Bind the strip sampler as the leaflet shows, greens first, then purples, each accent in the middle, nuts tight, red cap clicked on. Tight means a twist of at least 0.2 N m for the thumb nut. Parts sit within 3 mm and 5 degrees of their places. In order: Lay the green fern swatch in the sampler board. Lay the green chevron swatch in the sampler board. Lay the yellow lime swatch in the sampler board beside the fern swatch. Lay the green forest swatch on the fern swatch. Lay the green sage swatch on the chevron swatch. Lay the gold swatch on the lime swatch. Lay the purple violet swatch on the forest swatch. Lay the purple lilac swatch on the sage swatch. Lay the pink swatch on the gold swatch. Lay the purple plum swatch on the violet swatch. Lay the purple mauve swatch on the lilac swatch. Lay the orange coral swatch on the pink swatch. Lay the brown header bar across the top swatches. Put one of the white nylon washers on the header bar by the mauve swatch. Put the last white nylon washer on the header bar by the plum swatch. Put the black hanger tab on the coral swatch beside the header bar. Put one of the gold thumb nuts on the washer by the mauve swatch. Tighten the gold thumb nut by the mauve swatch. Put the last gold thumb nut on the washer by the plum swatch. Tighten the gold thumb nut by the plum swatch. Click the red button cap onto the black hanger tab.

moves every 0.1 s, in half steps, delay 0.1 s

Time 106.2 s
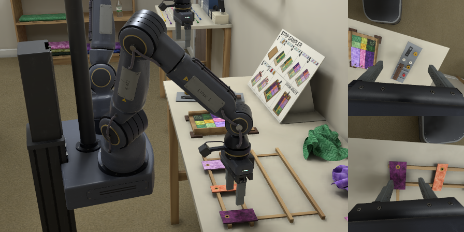C526 R538682490500600500481500598060e482570498 L509630689500600500471500596110e437565659

R496526484500510500500
R498516496
hold
hold
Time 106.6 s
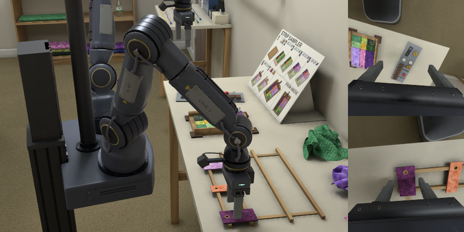C526 R537687487500600500488500599060e484572496 L509630689500600500471500596110e437565659

hold
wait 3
R498498502
hold
hold
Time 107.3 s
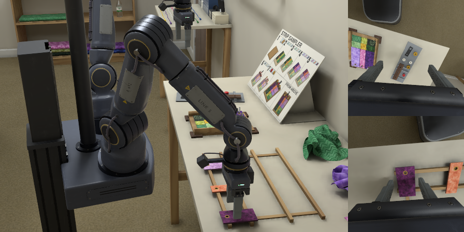C526 R537687488500600500488500599060e484572496 L509630689500600500471500596110e437565659

hold
R500514500
R500528498
R498530498e516516482
R498524500
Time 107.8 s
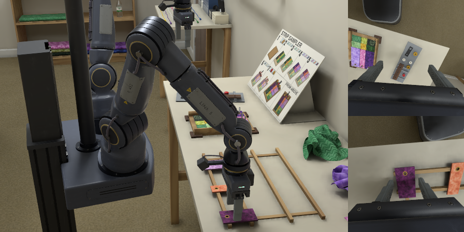C526 R538691487500600500488500599060e486574494 L509630689500600500471500596110e437565659

R496512500
hold
R498500500
R498500500500500500486
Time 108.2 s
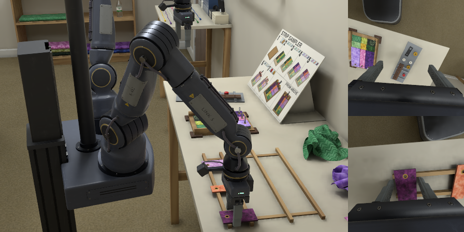C526 R537693487500600500488500599060e487574493 L509630689500600500471500596110e437565659

hold
hold
hold
hold
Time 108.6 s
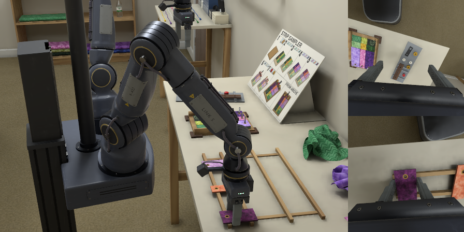C526 R537693487500600500488500599050e487575493 L509630689500600500471500596110e437565659

hold
R498496500500500500495
R498486500
R500474500
R498460500
R498450500
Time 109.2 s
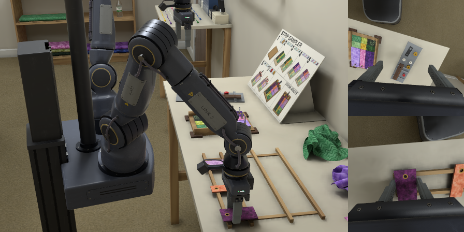C526 R537690487500600500488500599050e485573495 L509630689500600500471500596110e437565659

R498448500
R498454500
R498466500
R498478500
